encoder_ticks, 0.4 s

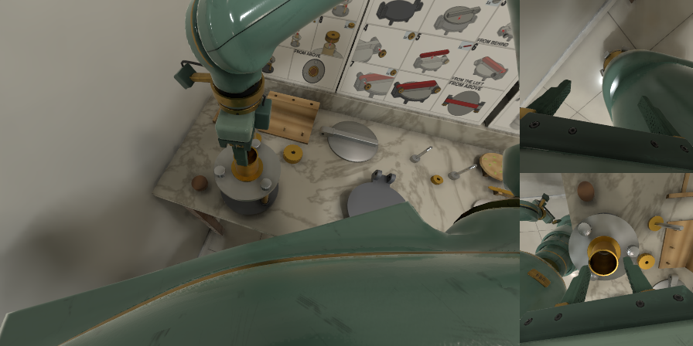R joints 119 20 -108 122 128 -84 55, 343 -44 1027, 0 0 -100, 91 -41 0, 54. L joints -14 14 -27 63 15 -45 39, 118 235 468, 0 0 -100, 0 -100 0, 110. Torso joints 336. Base. Head -15 64. Camera 126 -16 1351, 42 -11 -90, -26 -97 0
3405,2271,820,3434,3501,1092,2673,54,1892,2208,1738,2764,2223,1541,2491,110,336,0,0,2048,1878,2775

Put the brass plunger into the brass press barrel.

3382,2309,816,3338,3522,1049,2563,54,1891,2208,1738,2764,2223,1541,2491,110,336,0,0,2048,1878,2774
